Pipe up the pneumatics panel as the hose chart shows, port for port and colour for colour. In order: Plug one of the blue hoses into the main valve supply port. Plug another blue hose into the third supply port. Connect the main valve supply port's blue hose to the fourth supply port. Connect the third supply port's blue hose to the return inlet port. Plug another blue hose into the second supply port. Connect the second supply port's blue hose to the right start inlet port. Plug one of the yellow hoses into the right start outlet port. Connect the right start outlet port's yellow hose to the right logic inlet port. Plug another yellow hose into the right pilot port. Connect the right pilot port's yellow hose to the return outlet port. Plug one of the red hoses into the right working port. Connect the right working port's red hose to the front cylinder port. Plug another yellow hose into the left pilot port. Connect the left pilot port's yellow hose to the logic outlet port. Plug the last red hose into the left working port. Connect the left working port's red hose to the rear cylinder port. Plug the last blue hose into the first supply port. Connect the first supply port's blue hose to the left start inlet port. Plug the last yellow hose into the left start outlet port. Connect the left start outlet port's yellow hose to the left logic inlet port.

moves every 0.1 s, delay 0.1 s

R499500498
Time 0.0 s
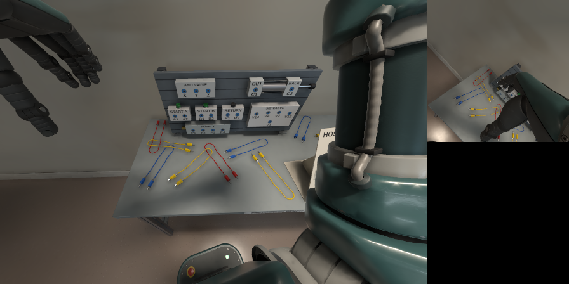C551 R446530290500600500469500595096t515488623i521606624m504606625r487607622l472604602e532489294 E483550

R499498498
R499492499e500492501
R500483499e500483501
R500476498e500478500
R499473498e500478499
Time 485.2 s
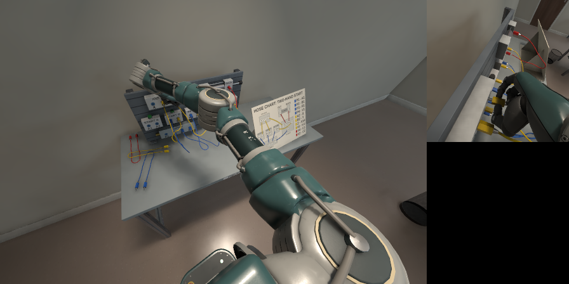C549 R448603403479593532592507538002t515535605i520558607m506545563r490543556l478542551e501559328 E468548

hold
Ri504483490
hold
hold
R499498497
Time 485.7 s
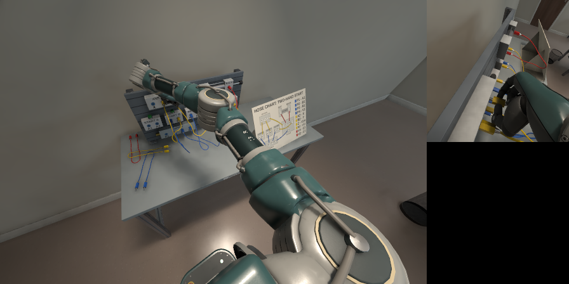C549 R448603403479593532592507538001t515535605i518558607m506545563r490543556l478542551e501559327 E468548

R499497496
R499497497
R498497498
R497497500
R497497501
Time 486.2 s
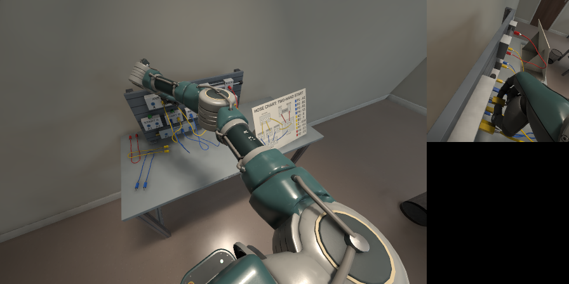C549 R448603403479593532592507538001t516535605i518558608m506545563r490543556l478542551e501559327 E468548

R497497501
hold
hold
R498497499t503512494i503487493
R499497497t501504498i501496498
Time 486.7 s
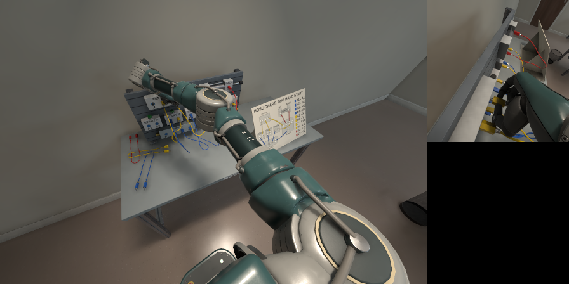C549 R448603403479593532592507538001t515535605i518558608m506545563r490543556l478542551e500559327 E468548

R500497496t500499500i500501500
R501498494501500500500t500499500
R505500487504499501500t500498500i500501499e523501508
R510503481506498502500t500497499i500501499
R510502485504498502500t500496500i500502499
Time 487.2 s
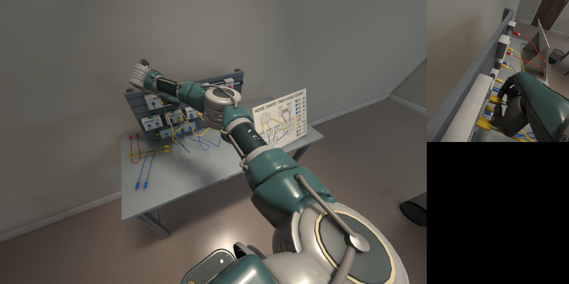C549 R450603400478591535592507540005t515533606i518561608m506545563r490543556l478542551e506559328 E468548

Rt500498500i499503500m500500501r500500501l500500501
Rt501499501m500499505r500498504l500499503
Rt502500501i500501500m500499506r500499503
Rm500500506r500498506l501498505
Rm500500506r500500504l500500503
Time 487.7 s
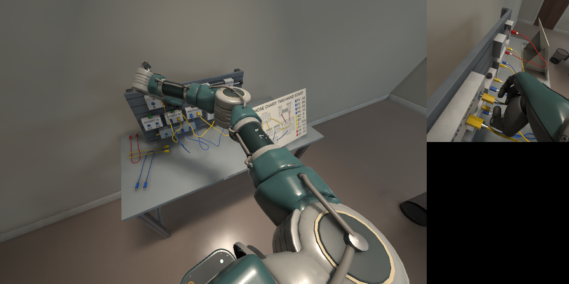C549 R451603398476590537591507541008t516530606i518564608m506544568r490542559l478540554e513560331 E468548

Rt501500500m500500505r500500504l500500503
R501499498m500500504r500500502l500500502
Rr500500502
Rl500500501
Rr500500502l500500501
Rr500499501
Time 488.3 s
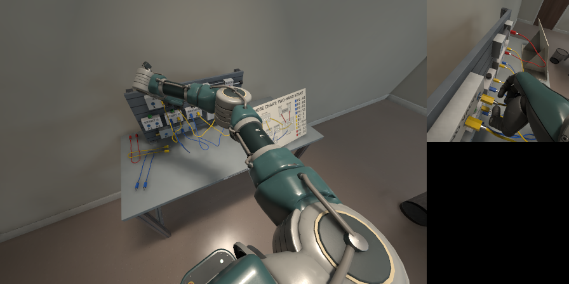C549 R451603398476590537591507541009t517530606i518564608m506544574r490541565l478540559e513560331 E468548

Rt500505500i500495500r500499501l501499501
R500500499
hold
R499499499i500495500
Rt500501500i500495500
Rt500501500i500495500
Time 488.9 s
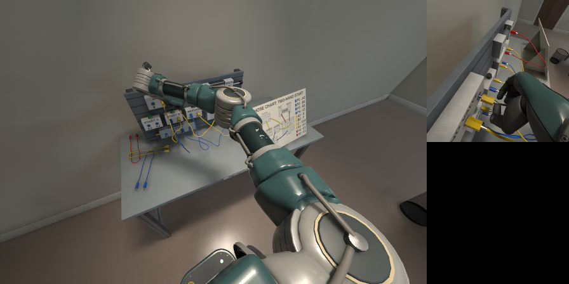C549 R451603398476590537591507541001t517535606i518559608m506544574r490540566l479539559e513560331 E468548

Rt500502500i501495500
R499498499t500503500
R498498500t500503500i500497500
R497498501t501502498i501497498
R496498503t501503497i501495496m500500498r500500498l500500499
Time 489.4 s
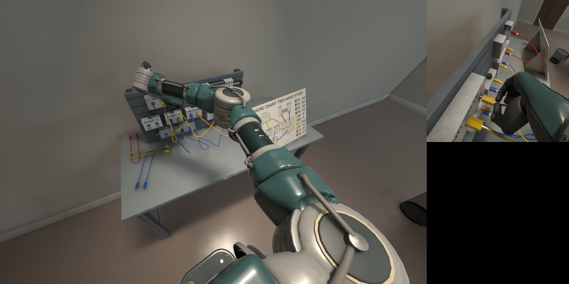C549 R451603399476590537591507541000t517537607i519553609m506544574r490540566l479539559e512560331 E468548

R494498506t501505497i501493496m500500497r500500497l500501498
R493498508m500500497
R493499508t501507497i501492496m500500497r500501498l500501498
R493499508i502491496r500501498l500500498
R493499505t501508496i502491495m500500498r500501498
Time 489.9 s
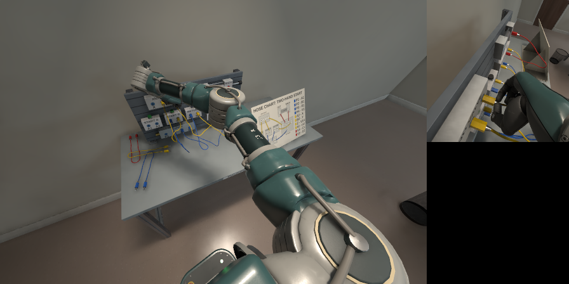C549 R449602402477590537591507540000t517537606i519554608m507544570r490541563l478540557e507560331 E468548

hold
Rt501509496i501489494m500500499r500500499l500500499
hold
Rt502510495i502488493m500500499r500500499
hold
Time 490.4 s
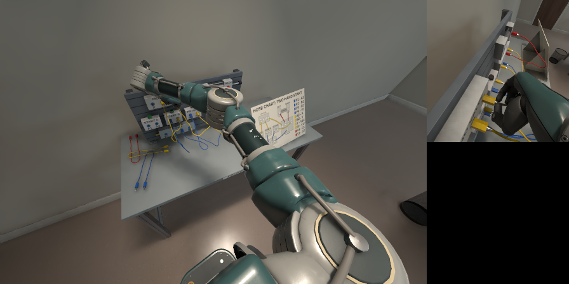C549 R449602402477590537591507540000t516538606i519554608m507544568r490541561l478540555e506560331 E468548

R496501503t503511494i503487492m500500498r500501498l501501499
R500502499
R502503496t503512493i503486491
R502503495
R501502494t502513492i503485491m500500499l500500499
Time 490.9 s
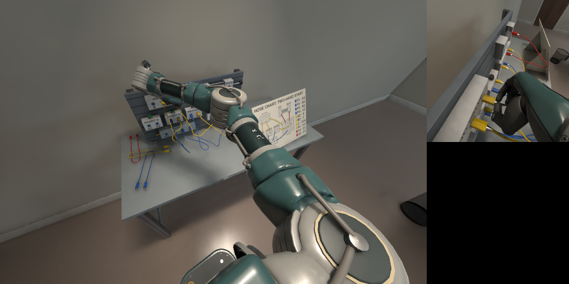C549 R450603400476590537591507540000t517538606i519554608m507544567r490542559l479541554e510560331 E468548

hold
Rt501515491i503484490r499500499
hold
Rt501516490i503484488m500501499r500501498l500501499
Rt501509495i502491494m500500499r500500499
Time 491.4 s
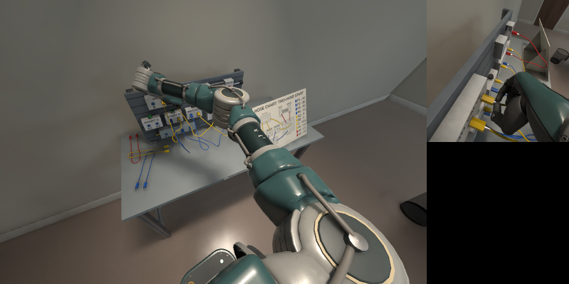C549 R451603399476590537591507541000t518537607i519553609m507544566r490542558l479541553e512560330 E468548

Rt501500500i500500499m500500501r500500501l500500501
Rt500499500i500501500m500499501l500499501
Rt500498500i500502501r500500501
Rt500497500i500503501
Rt500496500i500504500
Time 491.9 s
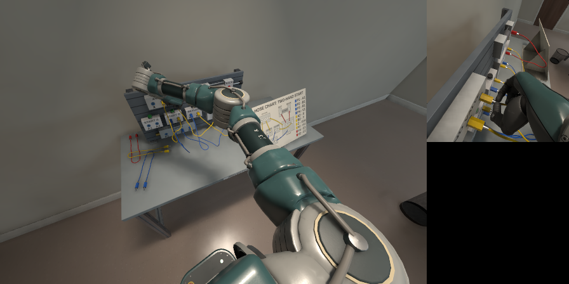C549 R451603399476590537591507541000t518537606i519553608m507544566r490542559l478541553e512560331 E468548

Rt500492501i499511499m500500504r500499503l500500502
Rt499491501i498511499m500500506r500499505l500500503
Rt499494501m500500506
Rt499498499m499500504r500499503
Rr500500502l500500502
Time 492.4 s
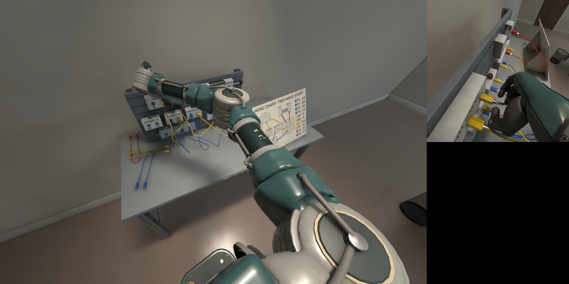C549 R451603399476590537591507541013t517527607i517566608m507543572r490541564l478541556e512560331 E468548

Rm500500502r500500502
Rm500500501
hold
R501495496l501499501
R503489493
R504482490
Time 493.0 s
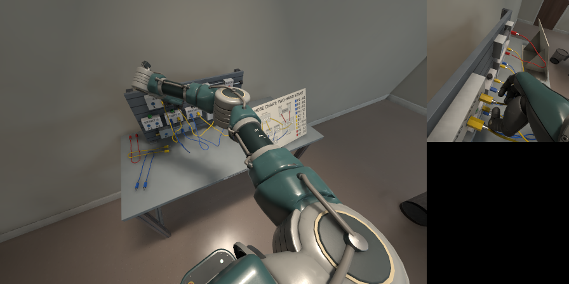C549 R451601398476590537591507541013t517527606i517567608m506543574r490541566l478540559e513560331 E468548

R505478487
R504480488l500499501
R502489493
hold
hold
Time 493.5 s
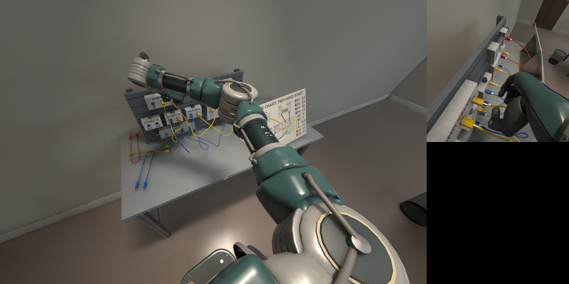C549 R453594394476590537591507541013t517527606i517567608m506543574r490541566l478539560e516557332 E468548

hold
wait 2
R499499498
R498499498
hold
hold
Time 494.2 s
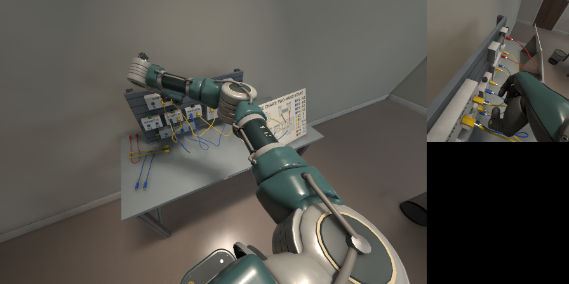C549 R452594394476590537591507541013t517527606i517567608m506543574r490541566l478539560e516557332 E468548

hold
R507498484500498500500e514499503
R514497468500496500500e530499505
R520497455500495500500
R523500448500492500500
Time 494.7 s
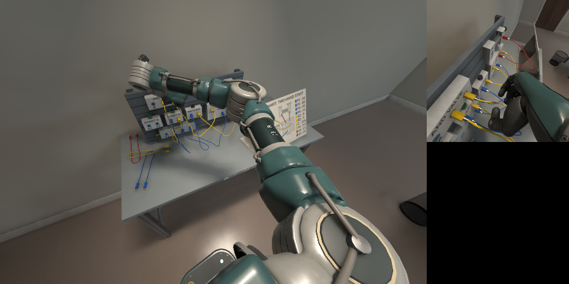C549 R457594383474590536589507545013t517527606i517567608m506543574r490541566l478539560e526557333 E468548

R523511446500488500500
R523523448500483500500e545512498
R521534452499479499500
R520540455499477499500
R518542459499477499500
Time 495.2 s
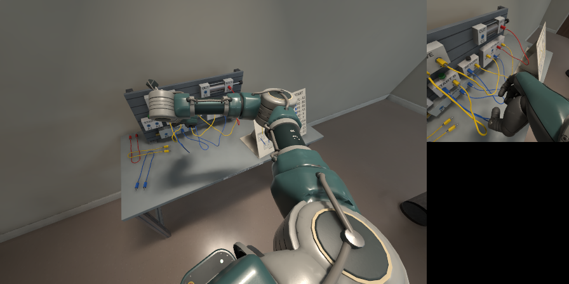C549 R468606358465590526570507571013t517527606i517567608m506543574r490541566l478539560e549564332 E468548

R516540462499478500500
R514535467499481500500
R512530471500483500500e529506489
R509523478500484500500
R506516484500486500500
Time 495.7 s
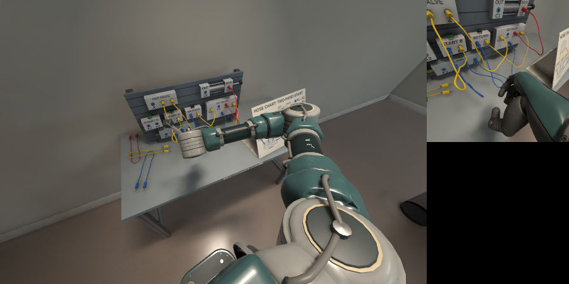C549 R475624342458590512542507590013t517527606i517567608m506543574r490541566l478539560e565570327 E468548

R503509491499491500500
hold
hold
hold
hold
hold
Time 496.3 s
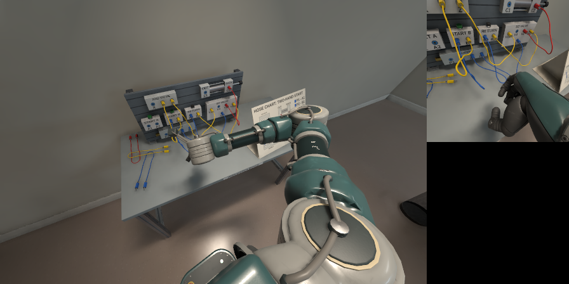C549 R476627340457590508535508593013t517527606i517567608m506543574r490541566l478539560e568570325 E468548

R500500500
hold
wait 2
B502501502
B508504509
B518509519
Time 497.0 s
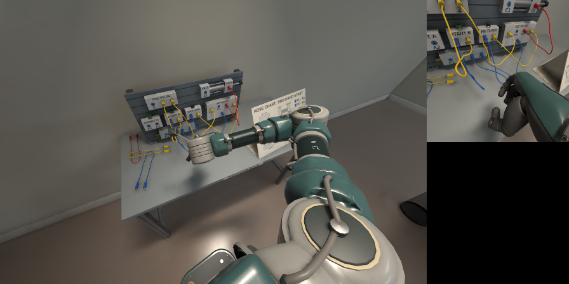C549 R476627340457590508535508593013t517527606i517567608m506543574r490541566l478539560e568570325 E468548

B528515529
B536520537
B542524545
B547527550
B550529554
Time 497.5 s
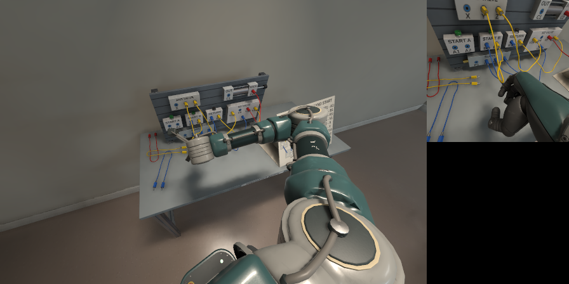C549 R475627340457590508535508593013t517527606i517567608m506543574r490541566l478539560e567571326 E468548

B552530555
B551530555
B549529553
B546527550
B541524544
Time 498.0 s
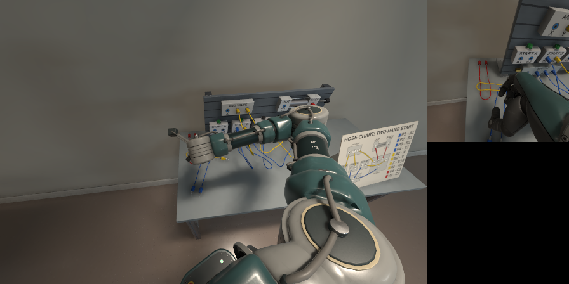C549 R476627340457590508535508593013t517527606i517567608m506543574r490541566l478539560e564570327 E468548

B534519536
B526514528
B517509519
B508504509
hold
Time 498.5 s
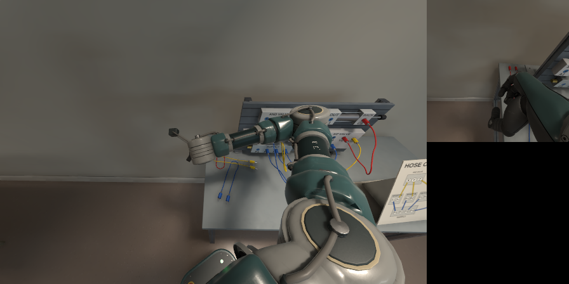C549 R477627339457590508535508593013t517527606i517567608m506543574r490541566l478539560e569570325 E468548

hold
hold
hold
hold
hold
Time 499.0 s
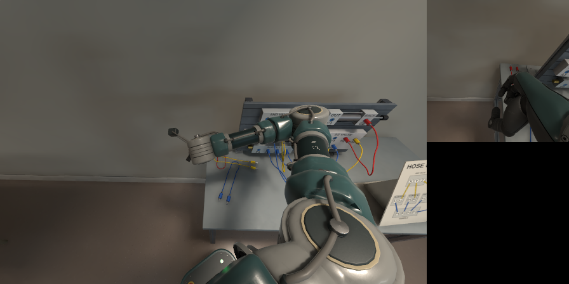C549 R476627340457590508535508593013t517527606i517567608m506543574r490541566l478539560e568570325 E468548

hold
hold
hold
E498500
E485500
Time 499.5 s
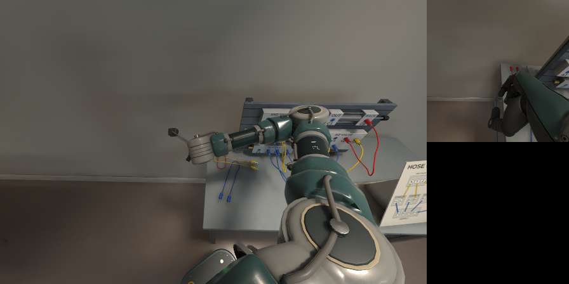C549 R476627340457590508535508593013t517527606i517567608m506543574r490541566l478539560e568570325 E468548

E458500
E424500
E392500
E371500
E365500
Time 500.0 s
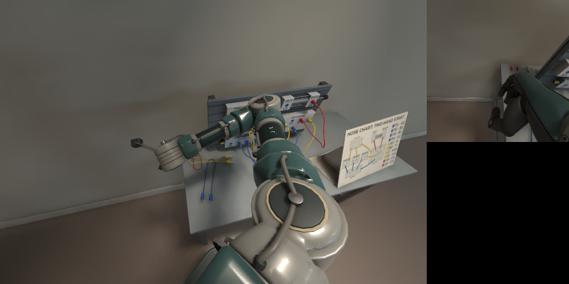C549 R434627321457590491496508600013t517527606i517567608m506543574r490541566l478539560e524570344 E445548

E373500
E397500
E431500
hold
hold
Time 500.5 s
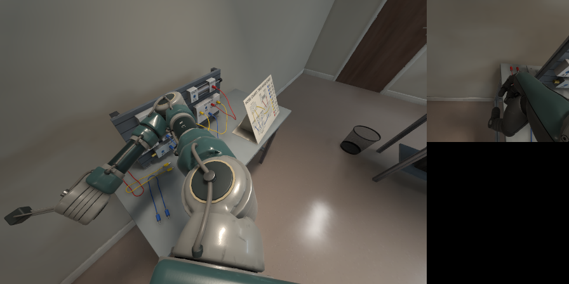C549 R396627278467590472449508586013t517527606i517567608m506543574r490541566l478539560e465570341 E417548

hold
hold
hold
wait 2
Re504508500
Re508519500
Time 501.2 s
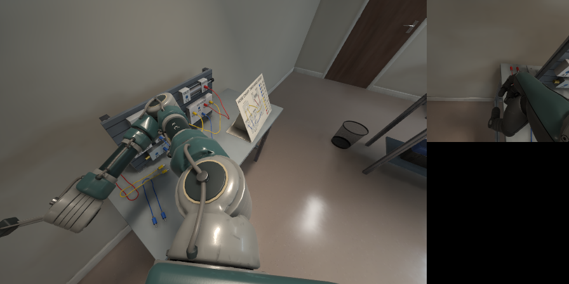C549 R395627275468590471446508584013t517527606i517567608m506543574r490541566l478539560e462572340 E415548

Re511526499
Re511528497
Re511528496
Re511528494
Re512529493
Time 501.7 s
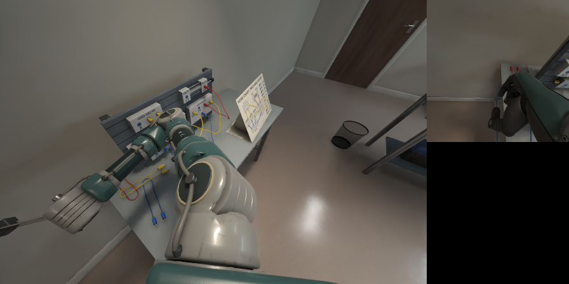C549 R395627275468590471446508584013t517527606i517567608m506543574r490541566l478539560e467586338 E415548

Re512530491
Re512531489
Re512532486
R500500498e512533484
Re512533481
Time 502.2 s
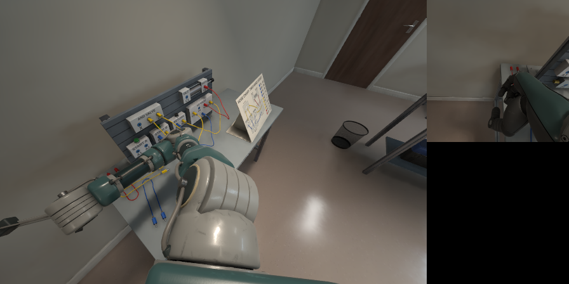C549 R395627275468590471447508584013t517527606i517567608m506543574r490541566l478539560e472599333 E415548

Re513534478
Re513534474
Re512534471
Re511532468
R501500499e509524474
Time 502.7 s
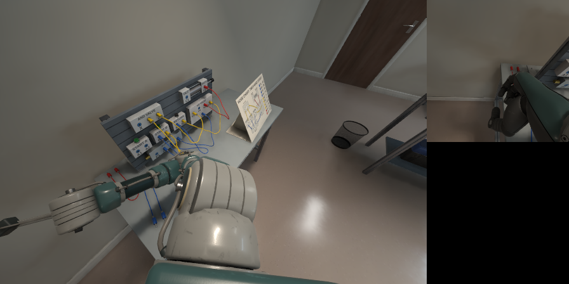C549 R395627275468590470447509584013t517527606i517567608m506543574r490541566l478539560e478617320 E415548

Re505511487
hold
hold
R499498504501506501500t500499500i500501500
R496498511502513501500
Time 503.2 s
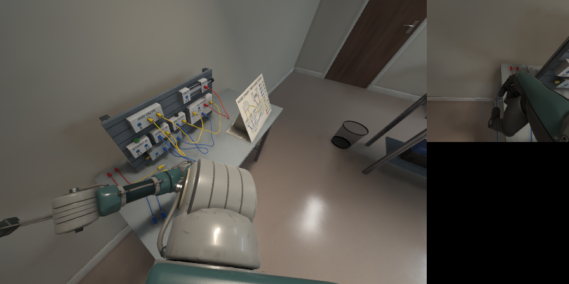C549 R395627275468590471447508585013t517527606i517567608m506543574r490541566l478539560e480623313 E415548

R491506522501518501500
R486516532501520501500
R483523541502521501500
R482526544502521501500e498500499
R481527545502522501500e495500498
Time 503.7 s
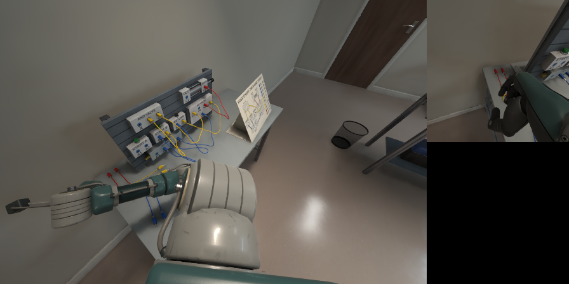C549 R386636294458590488482505598014t517526606i517568608m506543574r490541566l478539560e478625310 E415548

R480526546502522501500e490499495
R480526545502522500500e486499493
R480526545502522500500e481498492
R481526544502522501500e478496491
R482524541501521501500
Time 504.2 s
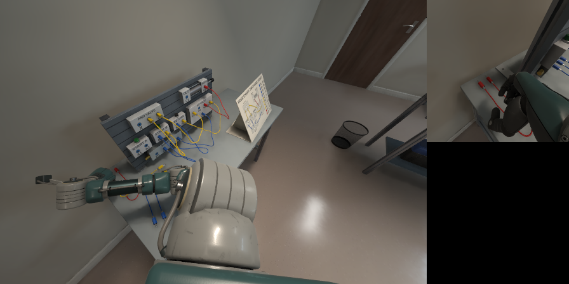C549 R376648317457590506518502598014t517526606i517568608m506543574r490541566l478539560e473624307 E415548

R484522536501519500500
R487521530502516500500
R491521520502513500500
R495520511502511500500
R498513503
